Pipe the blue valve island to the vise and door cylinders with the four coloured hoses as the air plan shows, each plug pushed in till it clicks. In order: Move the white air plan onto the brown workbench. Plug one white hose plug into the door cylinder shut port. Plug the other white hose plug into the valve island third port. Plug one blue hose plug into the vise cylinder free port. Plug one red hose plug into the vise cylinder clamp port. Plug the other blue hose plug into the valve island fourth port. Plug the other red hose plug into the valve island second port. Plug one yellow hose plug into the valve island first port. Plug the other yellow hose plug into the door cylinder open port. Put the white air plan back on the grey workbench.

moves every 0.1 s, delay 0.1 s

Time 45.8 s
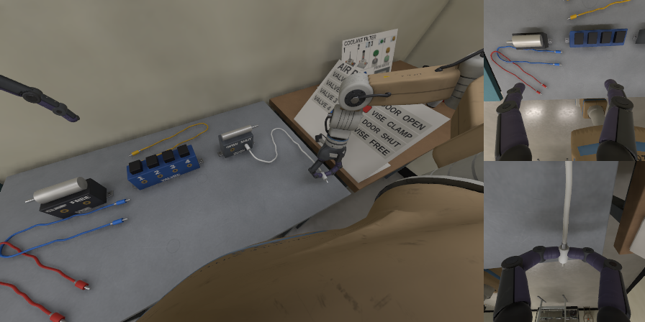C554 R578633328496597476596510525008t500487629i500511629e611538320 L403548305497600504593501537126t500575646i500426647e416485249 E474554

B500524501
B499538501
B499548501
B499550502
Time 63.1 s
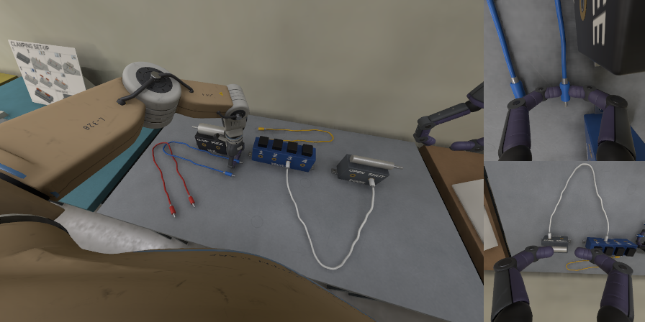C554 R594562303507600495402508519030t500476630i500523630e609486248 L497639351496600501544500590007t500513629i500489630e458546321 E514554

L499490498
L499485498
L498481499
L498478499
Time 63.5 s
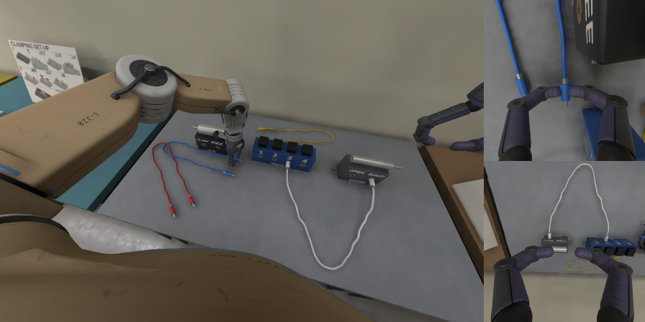C554 R594562303507600495402508519030t500476630i500523630e609486248 L497633351496600502544500590007t500513629i500489630e456542322 E514554

L499479498
L499486498
hold
hold
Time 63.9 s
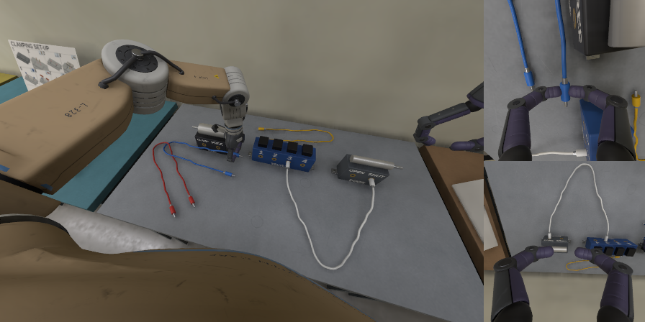C554 R594562303507600495402508519030t500476630i500523630e609486248 L497628351496600502544500590007t500513629i500489630e455538322 E514554

hold
L499486496500495500500
L500475492500488500500
L501475482499478500500
L502483475499469500500e493490501
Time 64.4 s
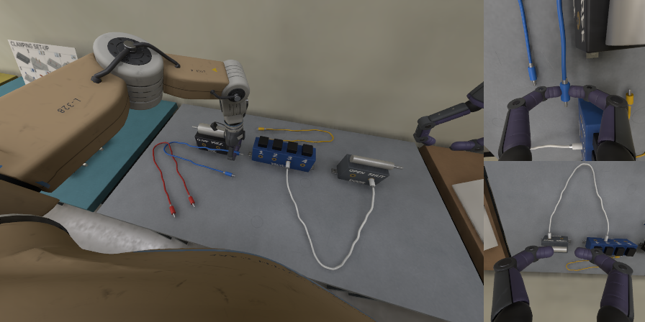C554 R594562303507600495402508519030t500476630i500523630e609486248 L497622349496600501532500595007t500513629i500489630e452534323 E514554

L500494474499465501500e495494502
L497504477499463501500e496499502
L493510485498463501500e495507503
L488512492498463500500e491510502
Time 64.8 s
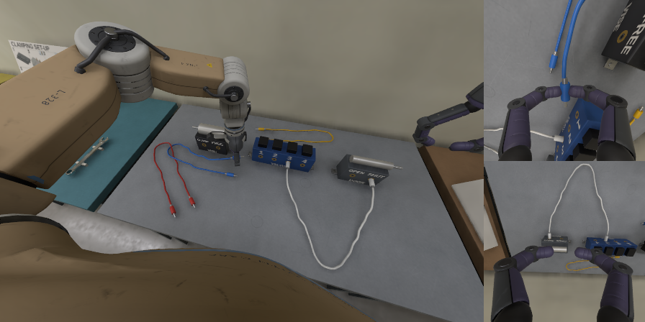C554 R594562303507600495402508519030t500476630i500523630e609486248 L497622341495600497475501597007t500513629i500490630e449534324 E514554

L484511498499464500500e488509503
L479510502499464501500e487507503
L473509504499464501500
L469506507500463501500
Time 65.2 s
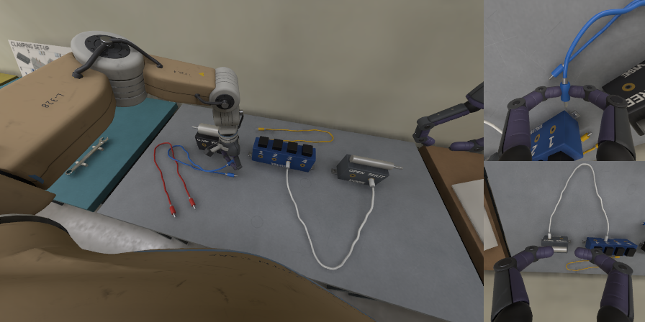C554 R594562303507600495402508519030t500476630i500523630e609486248 L488627343497600494429502571007t500513629i500489630e442537325 E514554

L464505511500464501500
L464504515499468501500
L473506518499479501500
L486508518
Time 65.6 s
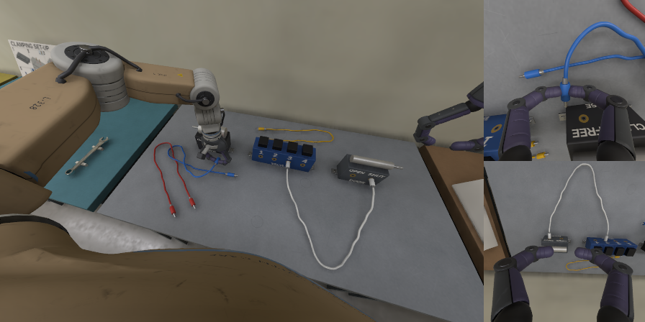C554 R594561303507600495402508519030t500476630i500523630e610486248 L475629348499600492406501535007t500513629i500489630e432541325 E514554

L495505511501499500500
hold
hold
L499498499
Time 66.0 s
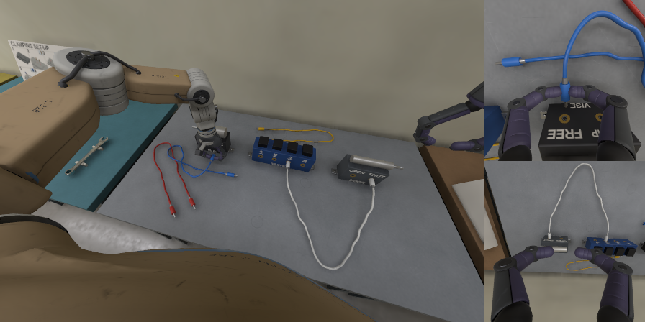C554 R594562303507600495402508519030t500476630i500523630e609486248 L472631353499600492405501532007t500513629i500489630e432542325 E514554

L499499500
L501499503
L503498506501499500500
L504498507
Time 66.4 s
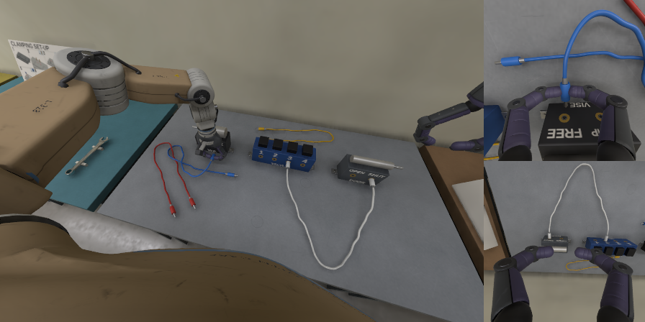C554 R594561303507600495402508519030t500476630i500523630e610486248 L473631354499600493405501532007t500513629i500489630e434542325 E514554

L503498507502499500500
L503498508
L503498509
L502498507
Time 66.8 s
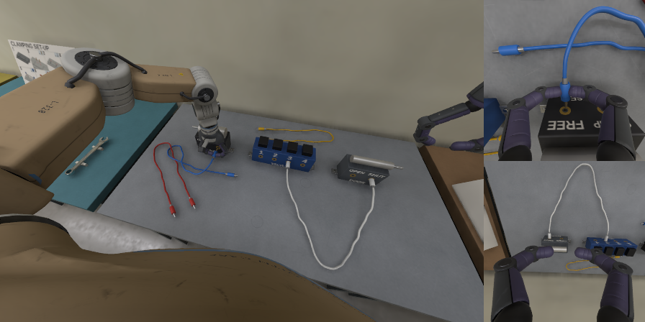C554 R594561303507600495402508519030t500476630i500523630e610486248 L475631358499600494405501531007t500513629i500489630e437542325 E514554

L501499505
L500499504
L500498504
L500498503
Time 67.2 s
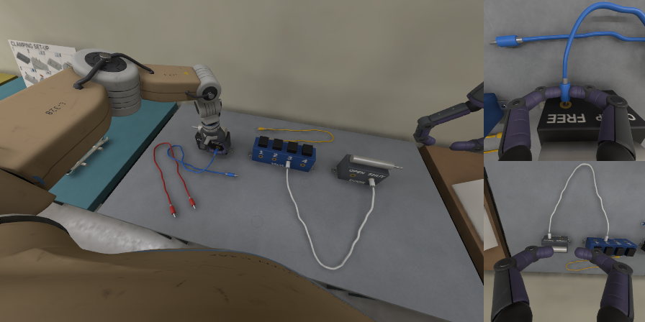C554 R594561303507600495402508519030t500476630i500523630e610486248 L475631361499600494405501531007t500513629i500489630e440542325 E514554

hold
hold
hold
L500498502
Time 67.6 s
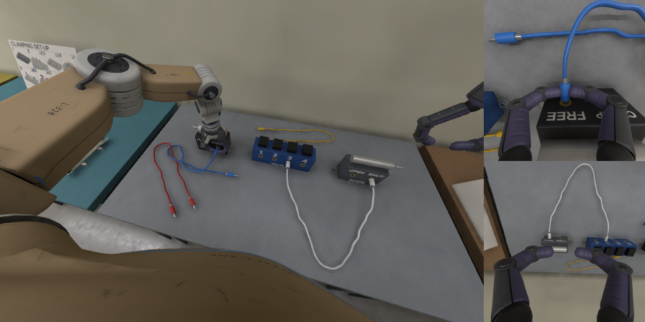C554 R594562303507600495402508519030t500476630i500523630e609486248 L475631361499600494405501531007t500513629i500489630e440542325 E514554

L501498504
L501498506
L501498508
L502497509
